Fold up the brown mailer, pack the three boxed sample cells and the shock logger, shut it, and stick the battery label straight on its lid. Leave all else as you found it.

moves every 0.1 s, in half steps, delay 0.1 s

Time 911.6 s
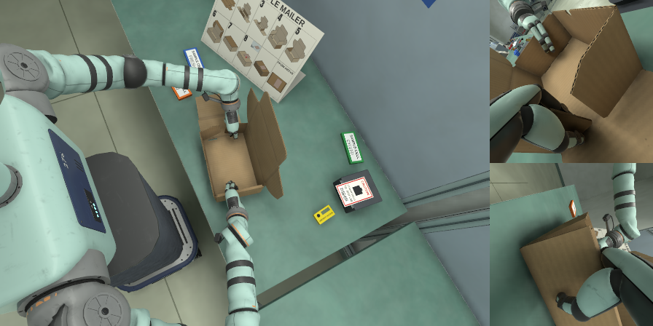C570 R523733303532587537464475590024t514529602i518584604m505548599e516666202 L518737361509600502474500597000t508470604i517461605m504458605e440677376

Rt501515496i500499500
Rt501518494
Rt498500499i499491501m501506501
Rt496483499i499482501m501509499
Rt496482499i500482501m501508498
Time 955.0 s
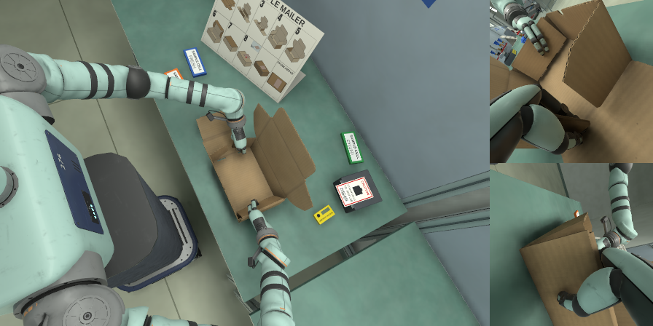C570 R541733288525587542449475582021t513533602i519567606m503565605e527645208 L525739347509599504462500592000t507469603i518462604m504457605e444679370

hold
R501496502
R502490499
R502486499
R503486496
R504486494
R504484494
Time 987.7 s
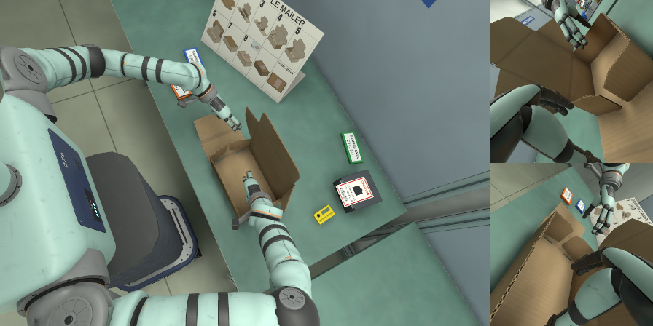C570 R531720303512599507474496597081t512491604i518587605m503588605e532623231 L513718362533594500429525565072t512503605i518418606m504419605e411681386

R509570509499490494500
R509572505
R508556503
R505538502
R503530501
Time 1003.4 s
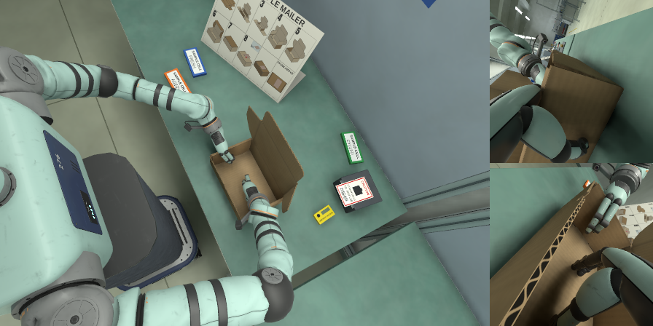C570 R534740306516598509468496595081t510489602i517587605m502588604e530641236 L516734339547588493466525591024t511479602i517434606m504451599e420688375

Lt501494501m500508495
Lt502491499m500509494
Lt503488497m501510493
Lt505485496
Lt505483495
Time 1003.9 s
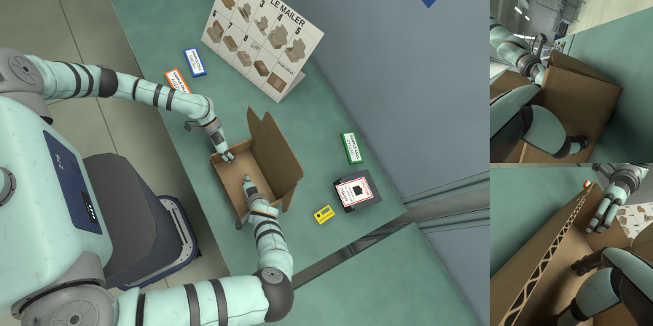C570 R534740306516598509468496595081t510489602i517587605m502588604e530641236 L516734339547588493466525591020t511476604i517434606m502453597e420688375

Lt506483494
L504526503502500495500
L504530503505500496500
L504532503505500496500
L504532503505498496500
hold
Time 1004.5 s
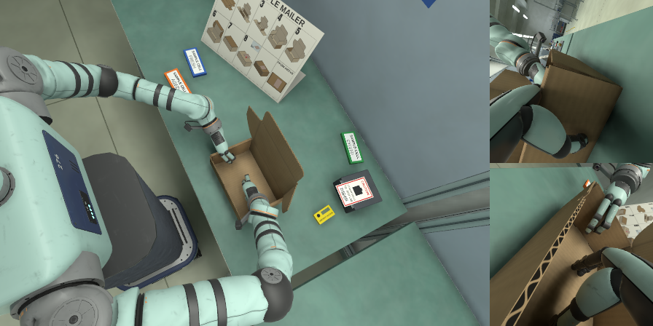C570 R534740306516598509468496595081t510489602i517587605m502588604e530641236 L516734339546589495465523591019t512474603i517434606m502452598e420688375

hold
L503526501502500495500
L504518500
L504514500
L504510500
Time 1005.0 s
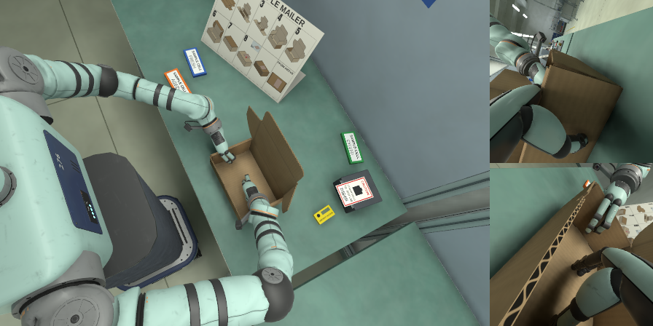C570 R534740306516598509468496595081t510489602i517587605m503588604e530641236 L516734339546589495465523591019t512474603i517434606m502452598e420688376

L504508500502500495500
hold
hold
L502504499
L504500498
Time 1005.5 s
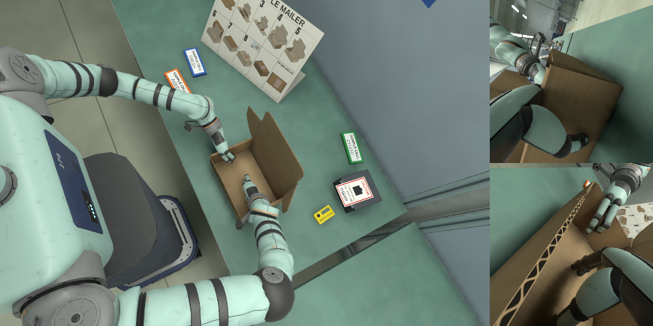C570 R534740306516598509468496595081t510489602i517587605m503587604e530641236 L516734339547588495465523591017t513474604i517434606m502455597e420688376

L504500498
hold
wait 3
L502506499
L502514499
L502522499
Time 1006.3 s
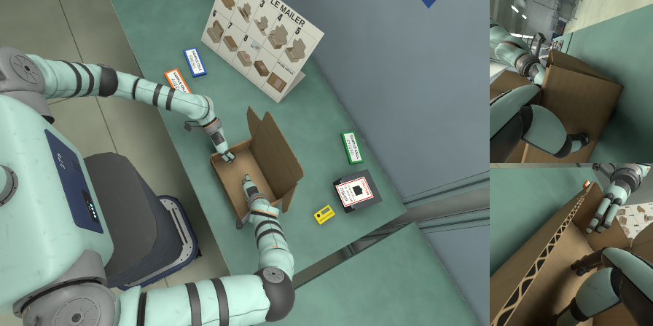C570 R534740306516598509468496595081t511489602i517587605m503587604e530641236 L516734339548588496466523591017t514474604i517434606m502455596e420688375

L502528499
L502528499
hold
L504528500
hold
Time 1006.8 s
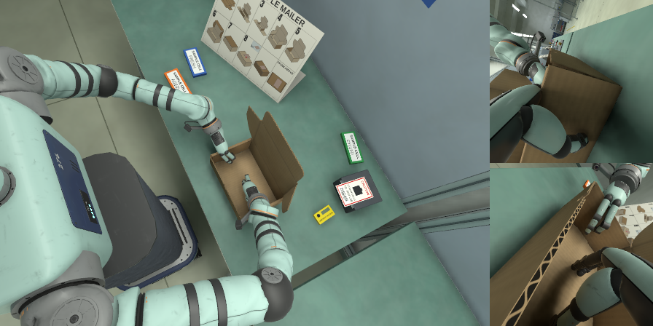C570 R534740306516598509468496595081t510489602i517587605m503587604e530641236 L516735339547588495465523591017t513474603i517434606m502455596e420688375

hold
Lt500513500i500498499m498489503
Lt499518500m499489502
Lt499519500i500499500m500488503
Lm500486504
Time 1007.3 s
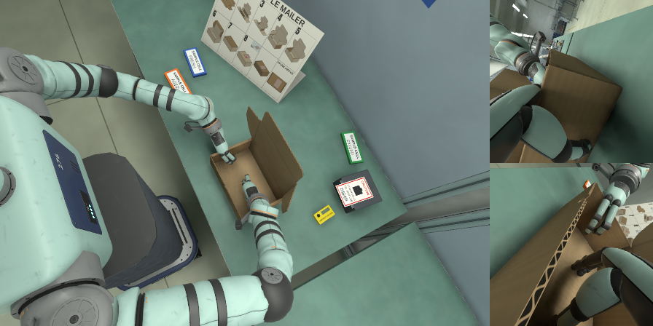C570 R534740306516598509468496595081t510489602i517587605m502588605e530641236 L516735339546588495465524591034t513486604i517432605m501446598e420688375

Lt500503500m501486504
Lt500498501m501491504
Lt500496501m501497503
Lm501500502
hold
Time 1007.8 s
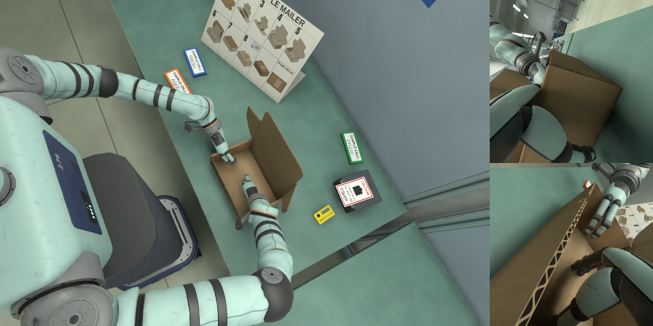C570 R534740306516598509468496595081t510489602i517587605m502588604e530641236 L516735339546588495465524591045t512489604i517433606m503432605e420688375

hold
L502494504510498498500t501503500i500497500m501497501
L500462504516494501500t501508500i500492500m500492501
L496434497519490507500
L488422494519486513500e508476525
L487432500514482516500
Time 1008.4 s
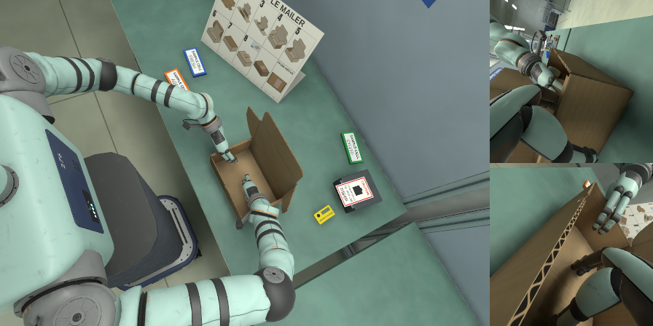C570 R534740306516598509468496595081t511489602i517587605m503587604e530641236 L514725339541591507459511591058t513496604i517426606m503425606e421684381

L489446510504478518500
L496464520490478520500
L501480530480476518500
L501486535476476516500
L499488536475476516500
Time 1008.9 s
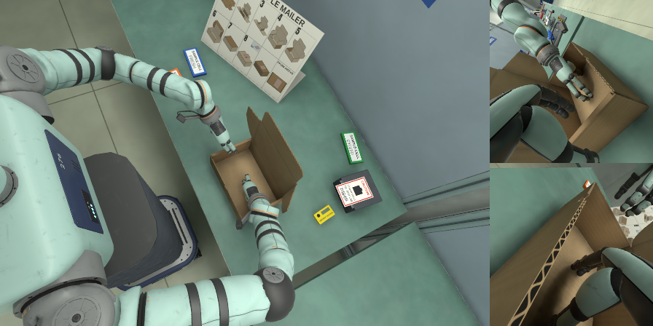C570 R534740306516598509468496595081t511489602i517587605m503587604e530641236 L511714344524597508439508579060t513497604i517425606m503424606e421679386

L501488535475476518500
L501488535477476517500
L501488535476476516500
L501488535475476516500
L500488533475476518500
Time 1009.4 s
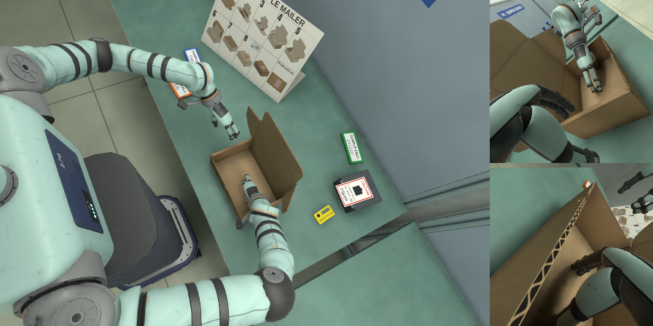C570 R534740306516598509468496595081t511489602i517587605m503587604e530641236 L510711353509599489421514560060t513497604i517425606m503424606e419676390

L501488535477476517500
L499488536477476517500
L498490534476476516500
L502490532476474516500
L507490528476474514500
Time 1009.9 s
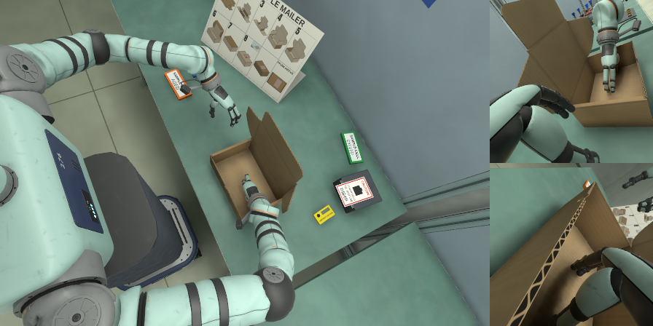C570 R534740306516598509468496595081t511489602i517587605m503587604e530641236 L508707362499594467408512537060t513497604i517425606m503424606e416672393

L514492520475474508500
L518494516476472505500
L519494513475472503500
L521494512477472502500
L521494512477470502500
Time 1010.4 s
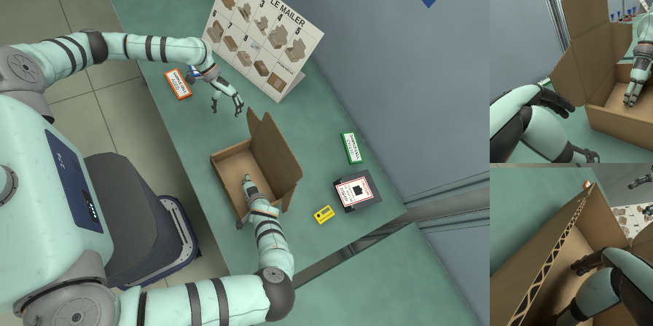C570 R534740306516598509468496595081t511489602i517587605m503587604e530641236 L512705366505583445401512509060t513497604i517425606m503424606e414674392

L521494512475470503500e491518486
L520494510474472501500
L520494510476472500500
L520494510477470502500
L520496510475470503500
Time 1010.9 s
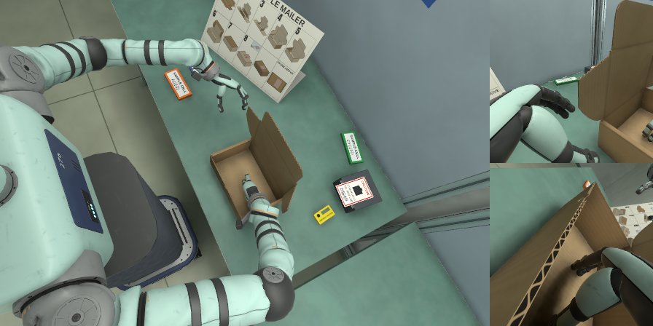C570 R534740306516598509468496595081t511489602i517587605m503587604e530641236 L517703369521569430403509479060t513497604i517425606m503424606e413678389

L522496509475472503500
L522496505477472502500
L528498480483478501500
L534500460489486501500
L525500468
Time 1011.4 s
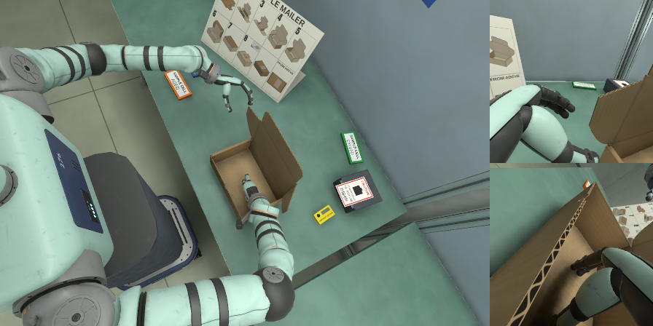C570 R534740306516598509468496595081t511489602i517587605m503587604e530641236 L523701369537555425410501457060t513497604i517425606m503424606e413680387

hold
hold
hold
hold
hold
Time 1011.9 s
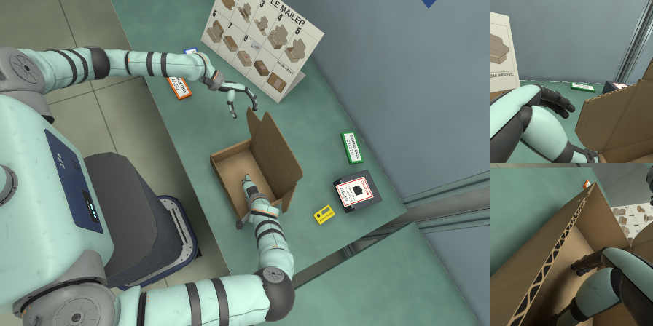C570 R534740306516598509468496595081t511488602i517587605m503587604e530641236 L526701365539553425411500454060t513497604i517425606m503424606e415681385

L503500501498500501500
L503502501
hold
hold
hold
L488498475
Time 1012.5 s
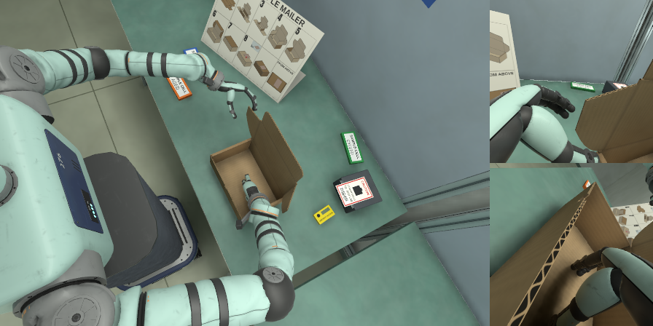C570 R534740306516598509468496595081t511488602i517587605m503587604e530641236 L525702365539553424411500454060t513497604i517425606m503424606e415682385

L470498450
L456500445
L453500447
L459498442
L471500434
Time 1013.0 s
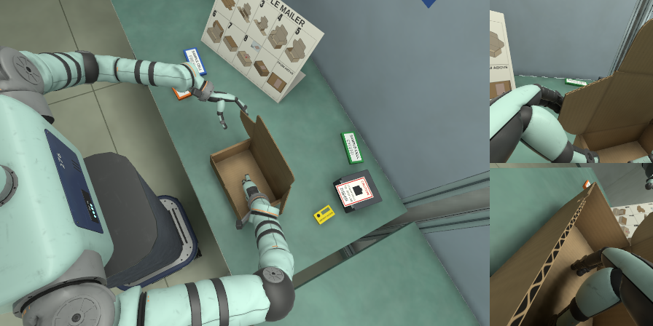C570 R534740306516598509468496595081t511488602i517587605m503587604e530641236 L517702354539553425411500454061t513497604i517423605m503423606e406685383

L493500428m501502499
L507498430i501504500
L503498454i502505500
L488500484i502505500
L468502513505506502500e471490518
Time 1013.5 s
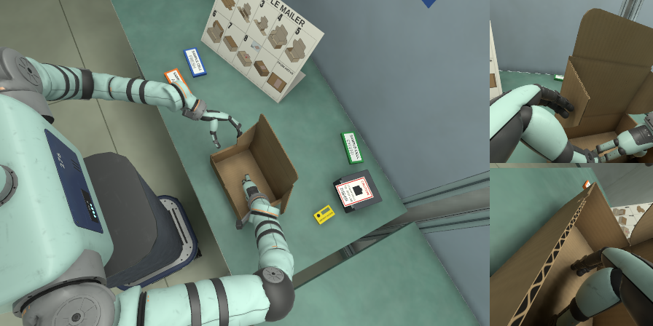C570 R534740306516598509468496595081t511488602i517587605m503587604e530641236 L513701338539553425411500454060t513497604i517424605m504425605e404692374

L457500531511512504500e465470543
L457500536515518508500e473454559
L464500532518522509500e485450558
L482500517512516506500i500499500e493468537
L498500505i499498500e500486513
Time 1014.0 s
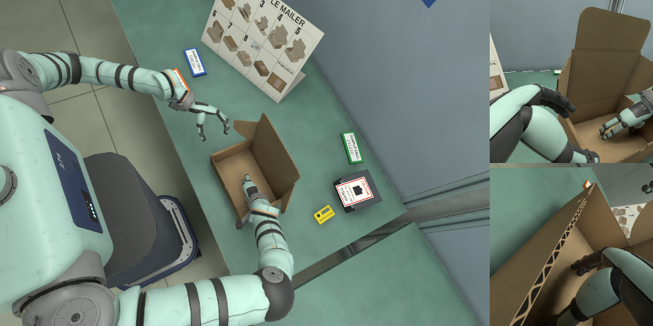C570 R534740306516598509468496595081t511488602i517587605m503587604e530641236 L501702344526564428406500466059t513497604i518426605m504425605e396683385

hold
hold
R500498496
R497474493496498502500i501500500m500501501
R492440493498498501500t502500500i501501499m501501500
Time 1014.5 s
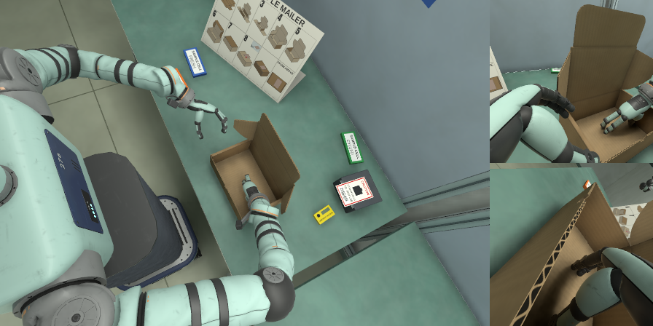C570 R534739306516598508468497595081t511490603i518587605m503587605e530638236 L501702345525564427406500467060t513497604i517425605m504425605e396683386

R486412489i500502499m500502500
R483406482500504500500i500503499m500502500
R485414474501508502500
R496434458502518504500
R506456442503530505500
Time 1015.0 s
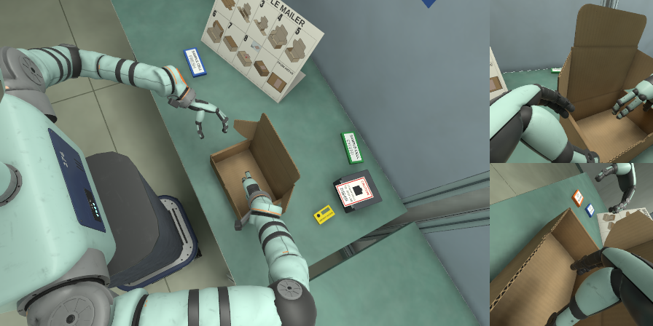C570 R532719302516598508470497595081t513490603i518587605m503590605e532621230 L501702345525564427406500467060t513497604i517425605m504425605e396683386

R510468433505536506500
R511472429504536505500
R509472430504536505500
R508472432504536505500
R510472431504536505500 L496498500
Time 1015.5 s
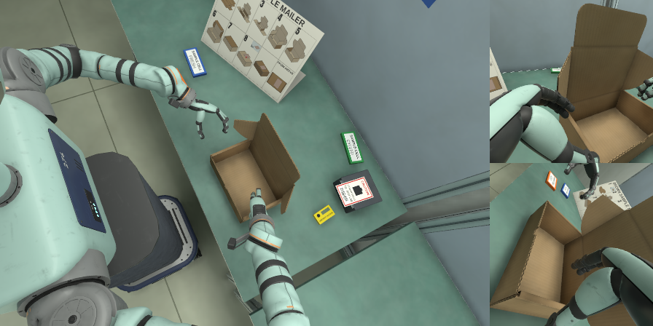C570 R535710285514599507502493600081t513490603i518589604m503590605e528618205 L501702345525564427406500467060t513497604i517425605m504425605e396683386

R508474437504534505500
R504484461502520504500
hold
hold
R499498503
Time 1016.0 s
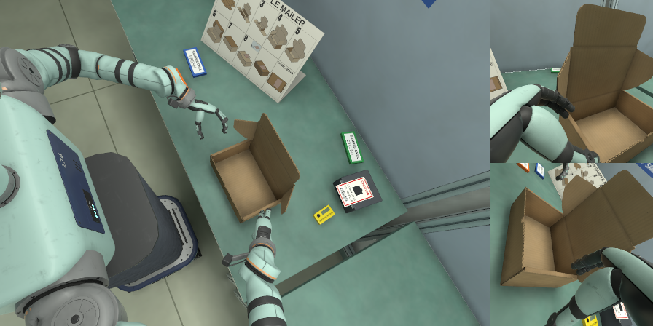C570 R537705272512599507525491596081t513490603i518589604m503590605e522617191 L501702345525564428406500467060t513497604i517425605m504425605e396683386

hold
hold
R495496498
R494496496
R494496496
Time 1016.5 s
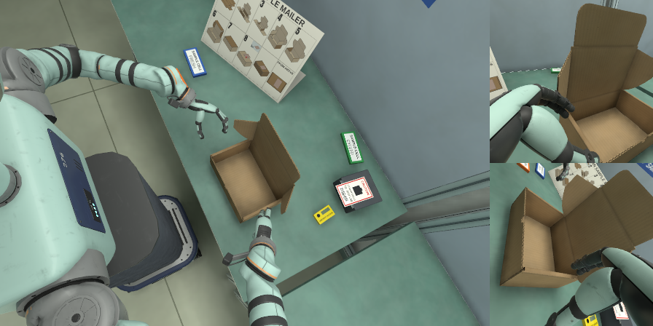C570 R537705272512599506525491596081t513490603i518589604m503590605e522617191 L501702345525564427406500467060t513497604i517425605m504425605e396683386

hold
R497498499500502500500
hold
hold
L496498502504500498500
